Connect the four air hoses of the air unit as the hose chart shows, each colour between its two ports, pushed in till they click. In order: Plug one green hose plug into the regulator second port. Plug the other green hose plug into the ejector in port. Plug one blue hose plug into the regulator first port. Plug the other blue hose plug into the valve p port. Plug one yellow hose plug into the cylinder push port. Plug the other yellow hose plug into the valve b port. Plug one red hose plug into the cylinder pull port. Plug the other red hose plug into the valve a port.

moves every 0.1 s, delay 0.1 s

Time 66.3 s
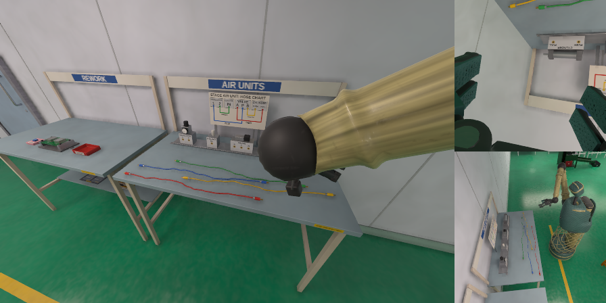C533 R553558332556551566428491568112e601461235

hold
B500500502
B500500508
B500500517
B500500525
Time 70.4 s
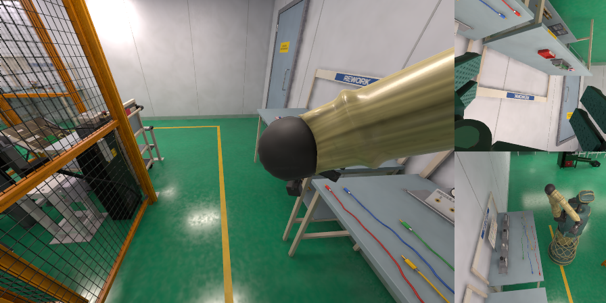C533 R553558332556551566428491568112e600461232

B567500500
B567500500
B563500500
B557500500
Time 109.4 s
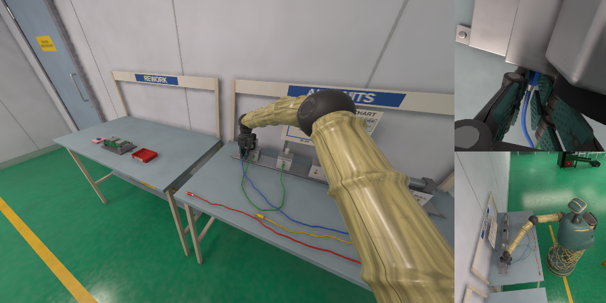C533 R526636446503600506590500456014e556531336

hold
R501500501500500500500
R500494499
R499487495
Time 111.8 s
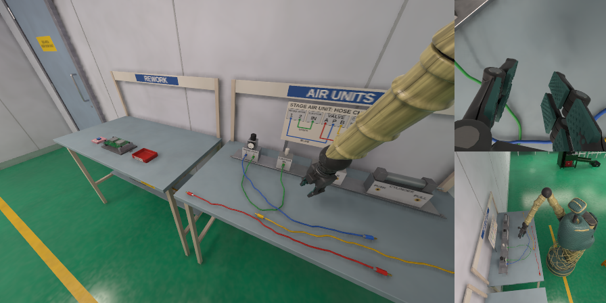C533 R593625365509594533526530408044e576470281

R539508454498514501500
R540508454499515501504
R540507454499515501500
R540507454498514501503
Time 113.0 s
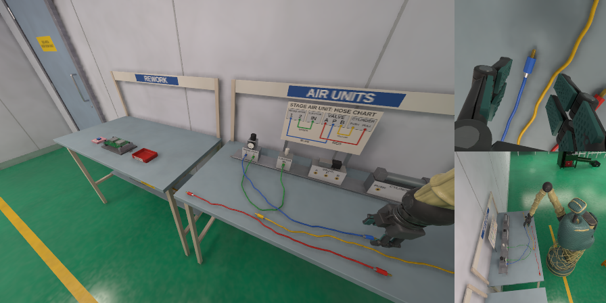C533 R630632322517595524481527406055e592467266

R500500500
R499501501499500500496
R499503503497500501500
R500506505494500503483e509506505
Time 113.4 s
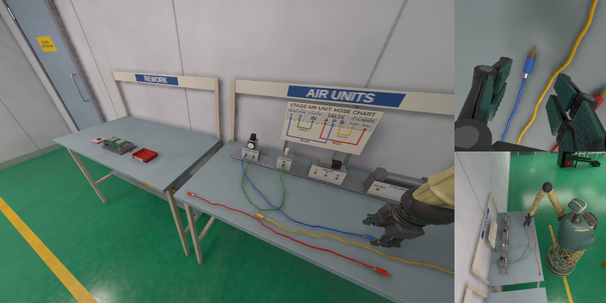C533 R630632322518596523481527406052e591467268

R502511508490500505500e516511511
R502516510487500506484e518516520
R501519511487500506500e517519525
R500519509489500505500e515519523
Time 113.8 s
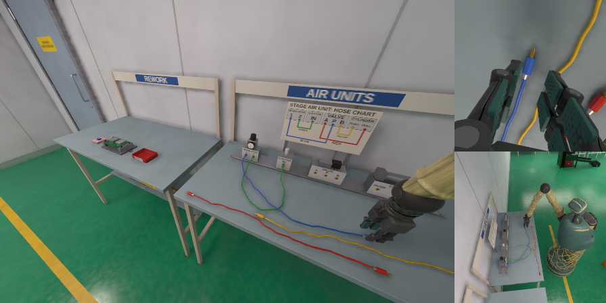C533 R630638326510599508479510403023e598474276

R500516505493500503500e511515518
R500513502497500501500e506511513
R500509500e504507508
R500506500e502504505
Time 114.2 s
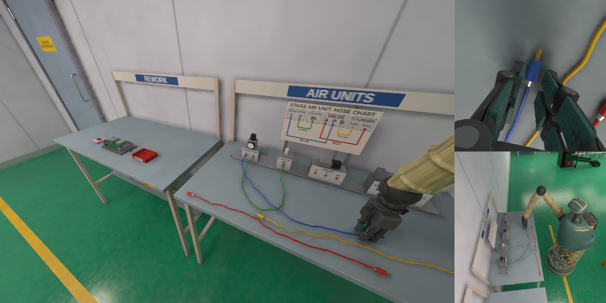C533 R630645328507600499479500402024e601479282

R500504500e501502503
Re501502502
hold
hold
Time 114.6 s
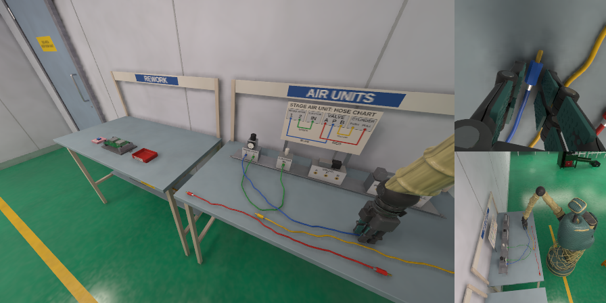C533 R630646328507600499479500402024e602480283

R499500500500500500476
hold
hold
hold
hold
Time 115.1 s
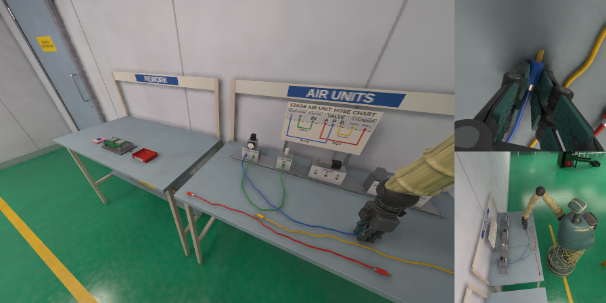C533 R630646328507600499479500402014e602480283

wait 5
R499494500
R499486501
R498476504502496498500
R497469509505492496500
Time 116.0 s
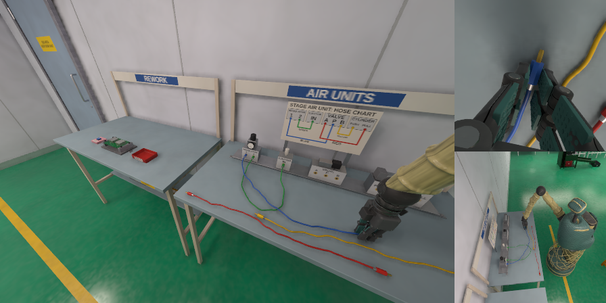C533 R630644328507600499479500402014e601478281

R496468518509486494500
R494473525511480493500
R493481531511475492500
R492488534510473492500
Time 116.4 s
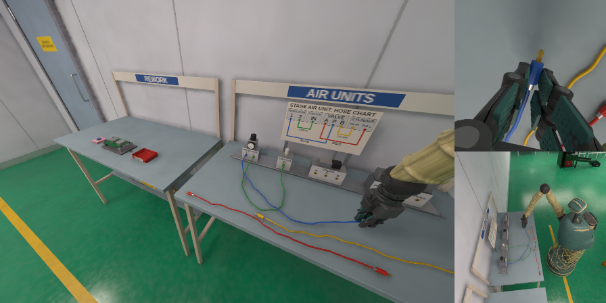C533 R629631335513598513500513401014e595471273

R492493536507471492500
R491496538503470492500e509507506
R491500538499470493500e519512508
R491504538495470494500e530517508
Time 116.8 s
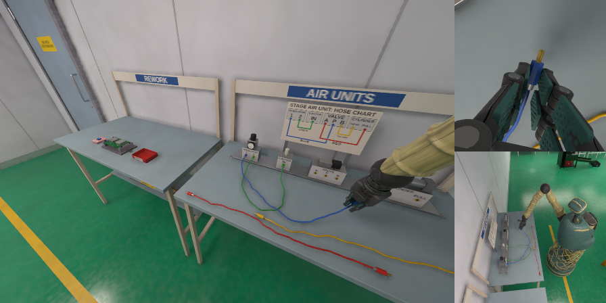C533 R625628350516595528542519411014e595471273

R491507539492471496500e541524509
R492509539489472498500e549532512
R497511538488476500500e548538516
R501513538488480501500
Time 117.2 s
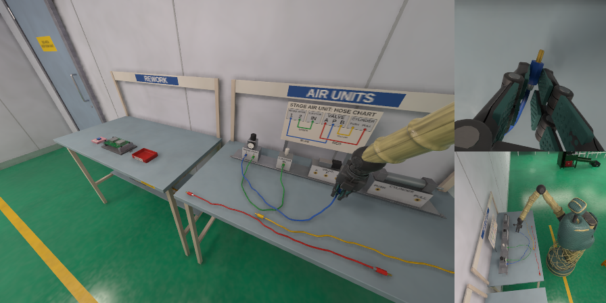C533 R621630367510597522577506437014e610481278

R505512535490486502500
R508509529493492502500
R508506520496497502500
R505503512498499501500
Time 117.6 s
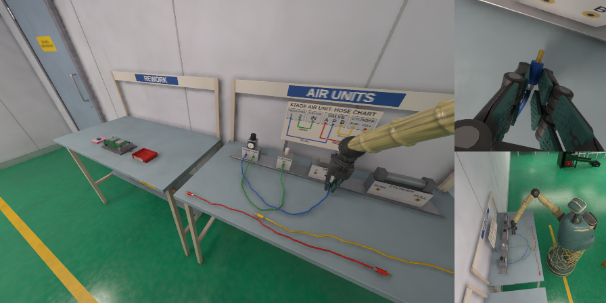C533 R623635382504600508589500455014e624497287

R501501506
hold
R499499500
hold
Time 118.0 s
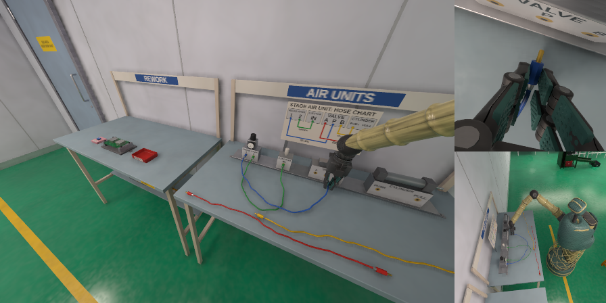C533 R624636385503600506590500456014e625500290

R500499500
R500499503
R500499505
R501499509
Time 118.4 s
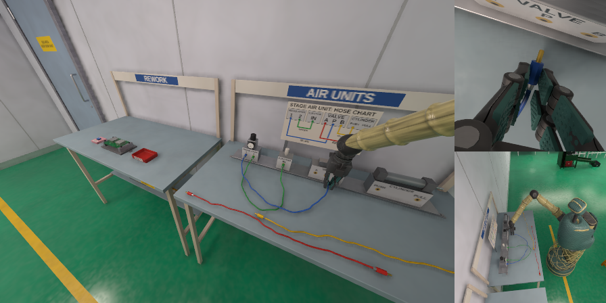C533 R625636386503600506590500456014e625500290

R502499512
R503499513
R504500512
R504499510e504507504
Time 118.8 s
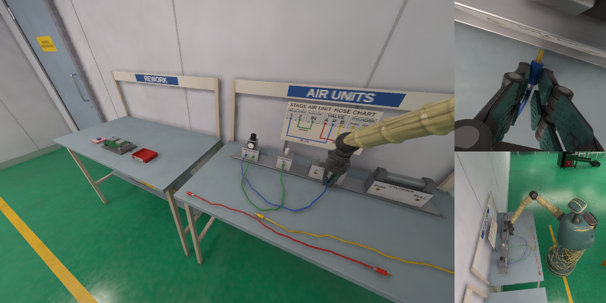C533 R625636390503600506590500456014e625503293

R503499510
R503499509
R505498510
R505498510
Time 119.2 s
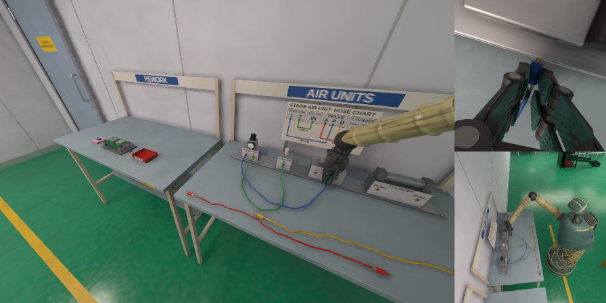C533 R627636395503600505590500456014e626506295

R505497510
R505498510
R504498507
hold
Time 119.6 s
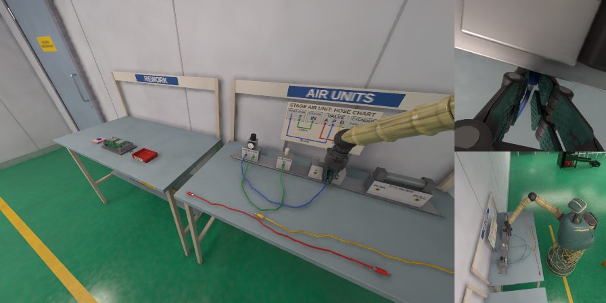C533 R628636396502600504590500456014e626508296

hold
R502498502
R500499499
R499499498
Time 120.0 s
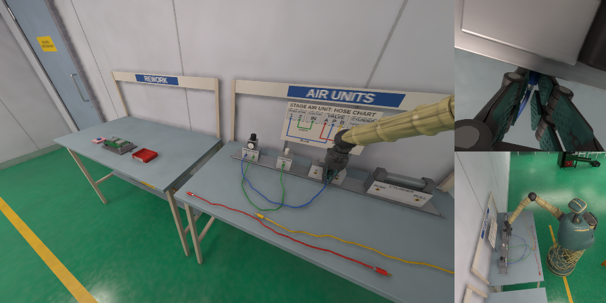C533 R628636396502600505590500456014e626507296

hold
R500498498
hold
R500498498500500500513
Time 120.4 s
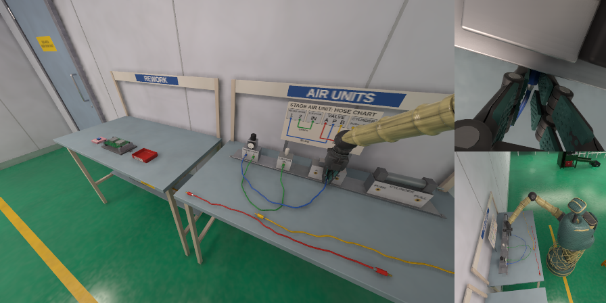C533 R628636396503600506590500456014e626506295

hold
R500498499
hold
R499499501
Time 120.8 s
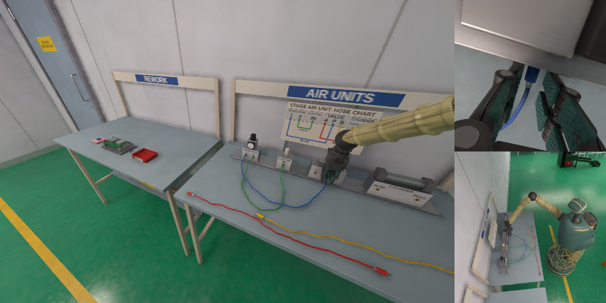C533 R628636396503600506590500456027e626506295

R499495500
R499488496
R501479489501502499500
R505473481503505499500
